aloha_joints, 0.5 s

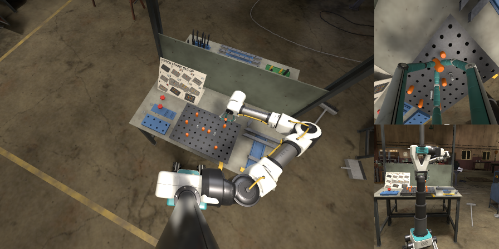R joints 88 53 -111 114 78 -70 -108, 516 -247 988, 0 0 -100, -99 15 0, 18, tips 0 -11 198, 15 9 199, -14 9 199. Torso joints 543. Base. Camera 31 -3 2041, 36 4 -93, 11 -99 0
[1.529, 0.928, -1.940, 1.988, 1.369, -1.218, -1.893, 0.10, 0.000, -0.011, 0.198, 0.015, 0.009, 0.199, -0.014, 0.009, 0.199, 0.543, 0.000, 0.000, 0.000]

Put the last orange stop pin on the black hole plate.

[1.520, 0.954, -1.927, 1.969, 1.476, -1.241, -1.917, 0.02, 0.000, -0.006, 0.197, -0.015, 0.001, 0.186, 0.015, 0.003, 0.188, 0.543, 0.000, -0.001, 0.000]
